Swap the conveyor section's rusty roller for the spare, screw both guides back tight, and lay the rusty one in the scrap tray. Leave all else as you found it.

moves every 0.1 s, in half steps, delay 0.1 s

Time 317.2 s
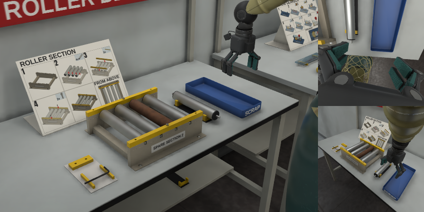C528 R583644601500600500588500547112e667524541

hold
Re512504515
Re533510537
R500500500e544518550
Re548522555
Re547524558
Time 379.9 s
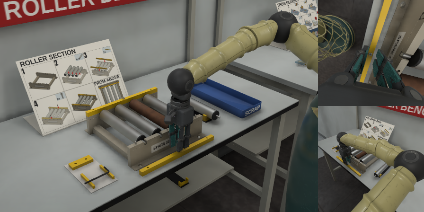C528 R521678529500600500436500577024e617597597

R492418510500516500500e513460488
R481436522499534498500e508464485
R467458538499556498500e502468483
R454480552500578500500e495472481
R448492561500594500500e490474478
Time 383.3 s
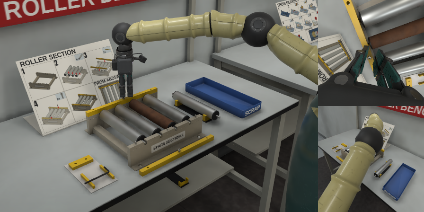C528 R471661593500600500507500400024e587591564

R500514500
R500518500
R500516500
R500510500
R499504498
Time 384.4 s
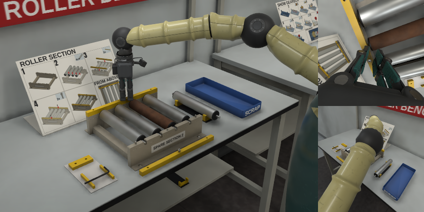C528 R471666593500600500506500400012e586592564

hold
R498500501500474500500e508520523
R497500505500428500500e513556557
R496500509500400500500e512570559
R494500510498394501500e503554534
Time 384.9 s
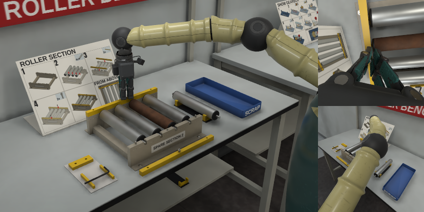C528 R471666594501600501539500408008e588597569

R491500506498396501500e494534510
R489500505498396501500e490528501
R488500503499396502500e488524501
R488500501501396502500e489518497
R487500499501396502500e488520495
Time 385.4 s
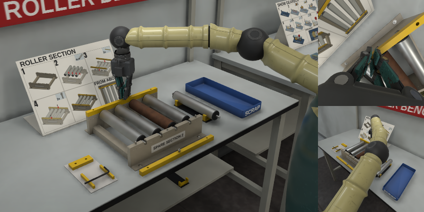C528 R468666596500600500598500480008e586607573

R488500495500396500500e490518492
R488500495500396500500e490518492
R490500492500396500500e492514492
R491500490500398500500e492512494
R493500489498396501500e495512497
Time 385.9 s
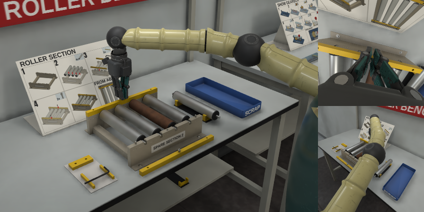C528 R465665595500600501579500562008e583611571

R494500487498394501500e496510499
R496500486498392501500e501508502
R498500486498392501500e503506505
R501500487500392500500e506504509
R503500489500394500500e507504511
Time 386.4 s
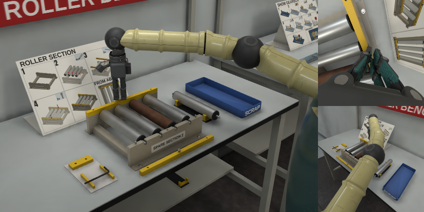C528 R464665592500600500481500598008e582613571

R505500488498394501500e507504512
R508500492498392501500e510502516
R509500494500392500500e513504517
R511500495500392500500e513504519
R512500497500392500500e511504518
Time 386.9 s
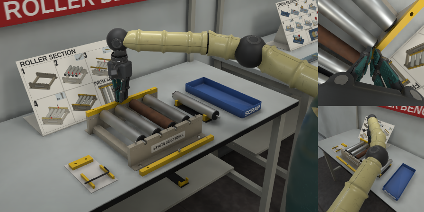C528 R466665589500600500407500537008e585614575

R510502499499392498500e509506512
R511502501499394498500e512508513
R509502504500396500500e510508516
R507502504500396500500e505506511
R506500507500396500500
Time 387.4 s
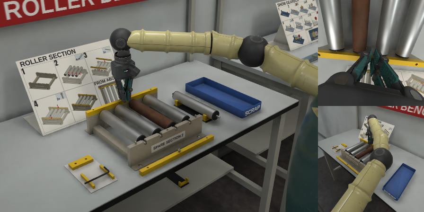C528 R469665590500600500418500442008e589615579

R504500507500398500500e505510509
R502502508500420500500
R499502502500460500500
hold
hold
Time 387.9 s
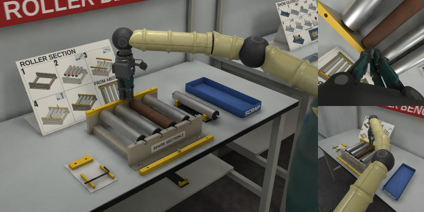C528 R471665591500600500470500404008e590617581

R498502499500500500514
R498502499500500500510
hold
hold
R499498498500508500500
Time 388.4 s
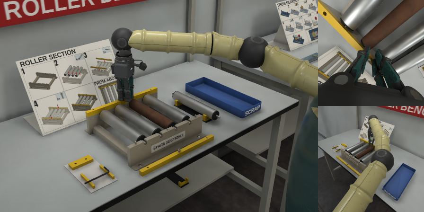C528 R470666591500600500471500404018e590617581

R498498494500544500500
R495500491500580500500
R494500491500598500500
R492498494500604500500
R490498494500606500500e490492486
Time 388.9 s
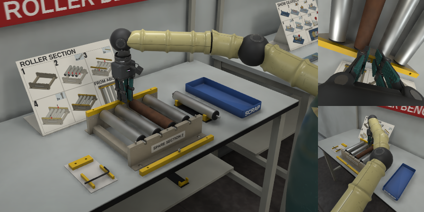C528 R469666590500600500422500437018e589614579

R488500495500606500500e488498485
R489500497500606500500e488498485
R490498501500606500500e488496485
R488498503500606500500e487496481
R489500505500608500500e487496481
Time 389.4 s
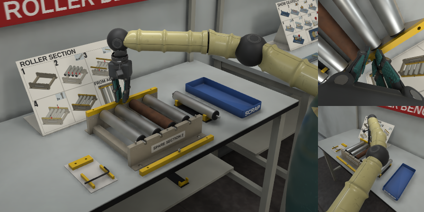C528 R466666589500600499405500532018e586613575

R491500506502610499500e490496484
R492498510502612499500e492498486
R494500510500610500500e490498486
R497500511500608500500e495498491
R499500511500606500500e498496492
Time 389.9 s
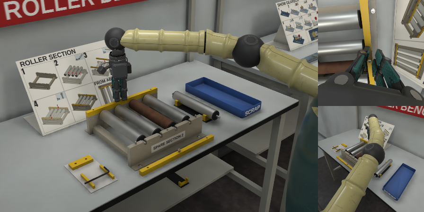C528 R464666591500600499478501598018e582612571

R502498514500606500500e501496496
R505498511500606500500e502494501
R507500511502606499500e507488502
R508500508500604500500e507486504
R510498508500602500500e510486506
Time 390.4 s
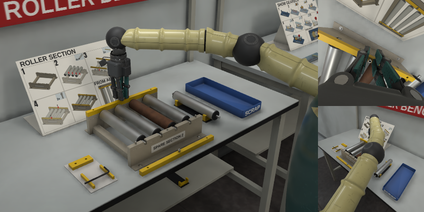C528 R465666595500600500570500572018e582611570

R510498506500602500500e512484505
R511500503500602500500e512482507
R510500499500600500500e514482507
R512498497500600500500e512480505
R512498497500602500500e511478503
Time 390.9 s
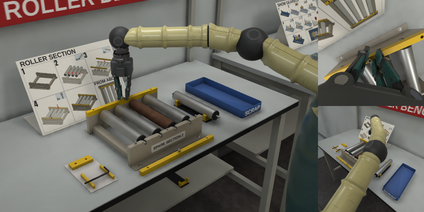C528 R468666596500600500599500485018e585606572

R511498495500602500500e510474499
R509498494500600500500e507476496
R506500492500600500500e507478494
R506500490500602500500e504478493
R503500489500590500500
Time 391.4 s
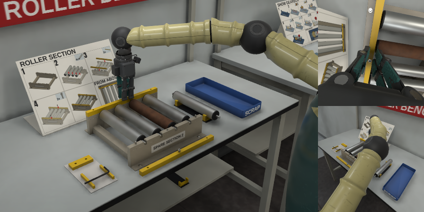C528 R470666594500600501554500416018e588600571

R502500493500550500500
hold
hold
hold
R499498498500500500482
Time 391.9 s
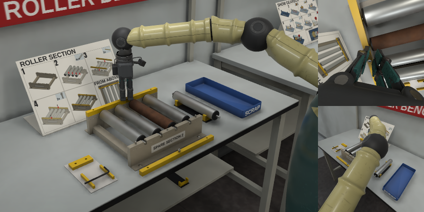C528 R471666593500600500515500401018e588597570

hold
hold
hold
R500500500500488500500e503512512
R499500504500450500500e505536528
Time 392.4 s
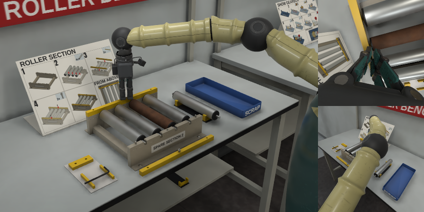C528 R470666593501600501516500401009e588597570

R496500507498414501500
R494500510498398501500e497532513
R494500508500396500500e494528508
R491500506500396500500e492524500
R491500505500396500500e491522498
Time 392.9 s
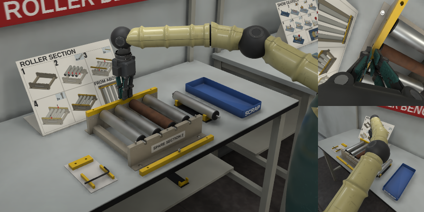C528 R469666595501600500583500444009e588605574

R488500501501398502500e489520497
R487500499501398502500e488518495
R489500499500398500500e488518493
R489500497500398500500e490516492
R490500494499398502500e493512496
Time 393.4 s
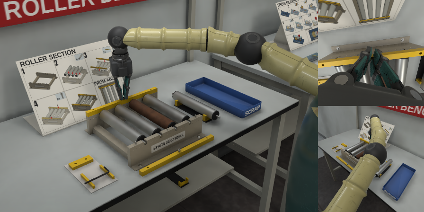C528 R466666595501600500593499536009e584610572

R490500492499398502500e493512496
R491500490500398500500e495510495
R493498489500396500500e495510497
R495498489500394500500e500508500
R499498488498392501500e503504503
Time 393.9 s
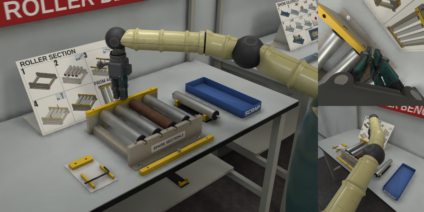C528 R464665593500600500523499597009e582613571

R501500487498392501500e506502509
R503500487498392501500e507504511
R505500486498394501500e512504513
R507500488498394501500e510504516
R508500490498392501500e510504516
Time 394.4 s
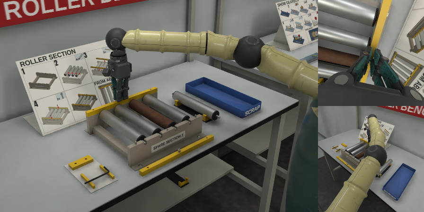C528 R465665590500600500430500572009e584614573

R510500491498392501500e513502517
R511500493500392500500e511506518
R512500497499392498500e510508514
R512500499498394499500e510508514
R510500499498394499500e509506512
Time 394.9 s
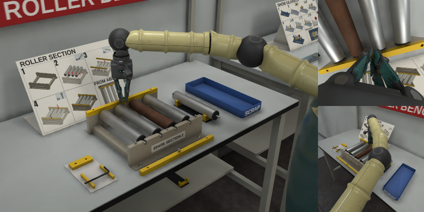C528 R468665589500600500402500479009e587615578

R511500501500394500500e508508514
R509500504500396500500e507508512
R507500504499398498500e506508507
R505498505499406498500
R505498503499440498500
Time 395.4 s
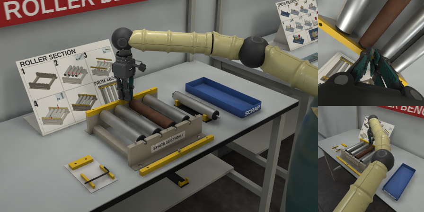C528 R470665591500600500461500408009e590617581

hold
R501500498500496500500
hold
hold
R501500496499500498514
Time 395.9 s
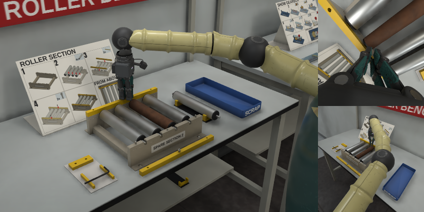C528 R470665592500600500479500402009e590617582

R501500496499500498509
hold
R502500499500502500500
R502500499500508500500
R499500496500544500500
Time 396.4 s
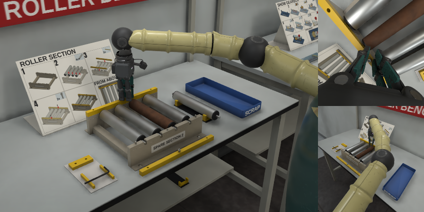C528 R471665591500600500478500402018e590617581

R495500491500582500500
R494498491500600500500
R494498491500602500500e493490489
R492498494500604500500e491498490
R489500497500606500500e490498486
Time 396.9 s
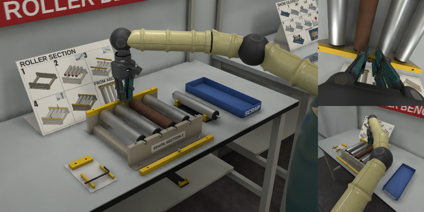C528 R469665589500600500415500447018e589614579

R487500497500606500500e489494482
R489500497500606500500e487494483
R490498501500608500500e488494485
R489500505502608499500e487496481
R489500505502608499500e487498481
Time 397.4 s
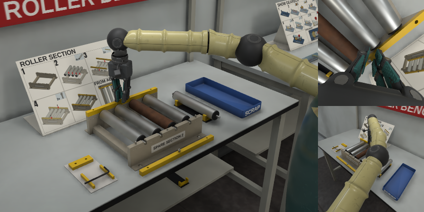C528 R466665589500600499410500543018e586613575

R491500506500608500500e490498486
R495498512500608500500e493498488
R497500511500606500500e495496489
R498500509500606500500e496496493
R501498510500608500500e499494496
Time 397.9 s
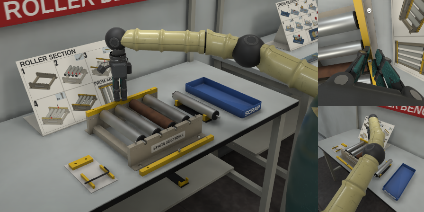C528 R464665592500600499487500599018e583612571

R503500512502608499500e499494496
R505500511500604500500e502492501
R506500509500604500500e505490503
R508498508500604500500e509486504
R510498508500602500500e510486508
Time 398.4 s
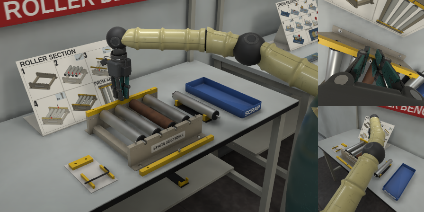C528 R465666594500600500570500572018e583610571

R511498503500602500500e513484509
R511500501500602500500e512482505
R510498499500602500500e511480503
R512498499500602500500e512478505
R512498497500602500500e511476503
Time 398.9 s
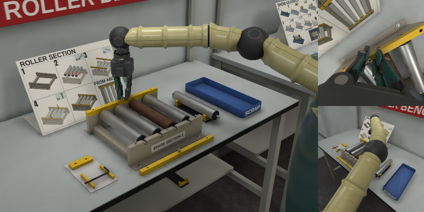C528 R468665595500600500597500475018e586606572

R511500493500602500500e510476499
R508498492500602500500e507476496
R506500490500602500500e504476491
R504498491500600500500e500464475
R504500491500568500500e498470478
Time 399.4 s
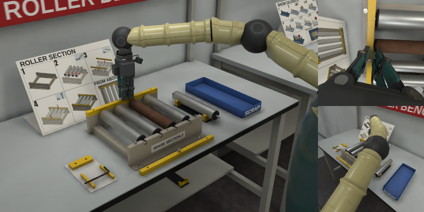C528 R470665594500600500535500406018e588599571

R501498496500528500500e499486490
hold
hold
R500498500500500500482
hold
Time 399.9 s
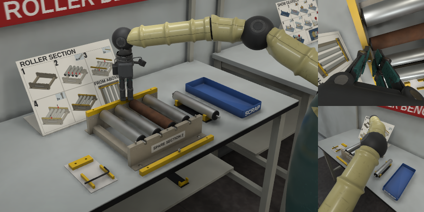C528 R471666593500600500514500401018e588595569

hold
hold
R501500498500496500500
R500500500500466500500e506524521
R497500505500426500500e504540530
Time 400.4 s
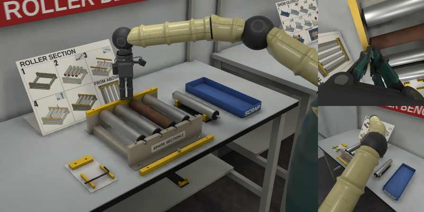C528 R471665593500600501518501402008e588595569

R496500507498404501500
R494500508498398501500e495530512
R491500505500398500500e491530505
R490500503500398500500e490526501
R488500501500398500500e489524497
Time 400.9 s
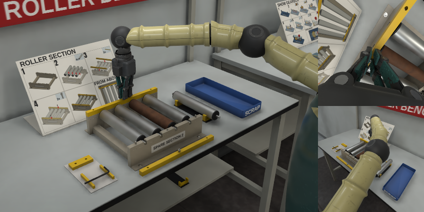C528 R469665595500600500587500451008e587604573

R487500499500398500500e488522495
R489502497500398500500e488520495
R488502495498398501500e492520494
R488502493498398501500e490520492
R489500490500396500500e492516494
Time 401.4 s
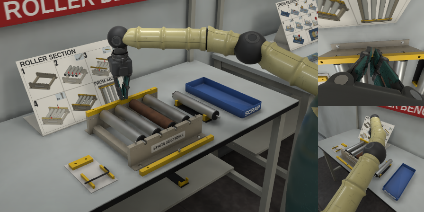C528 R466665596500600500591500543008e584609571

R491500490501394502500
R493500488498394501500
R494500487498394501500
R496500486498394501500e501508504
R500500485498394501500e507510511
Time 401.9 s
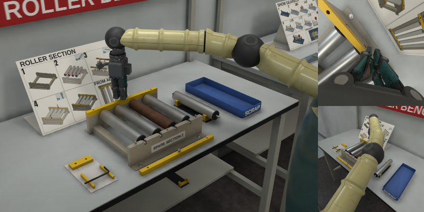C528 R464665593500600500524500597008e582612570

R503500487498394501500e507508512
R505500488498394501500e507504512
R507502488498392501500e510504516
R508502490500390500500e510504516
R510502491500392500500e513504519
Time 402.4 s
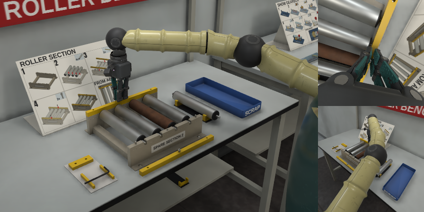C528 R465665590500600500424500565008e584613573

R511500495498394499500e515506517
R512500497498394499500e512506515
R512502499500394500500e513508519
R513502501500394500500e511508518
R511502503499394498500e509508512
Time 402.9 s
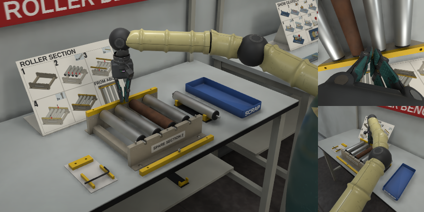C528 R468665589500600500404500472008e588614578

R510502506499394498500e507508511
R508502506499396498500e506510509
R506502507499404498500e506512507
R503502503499438498500
R500502500499476498500
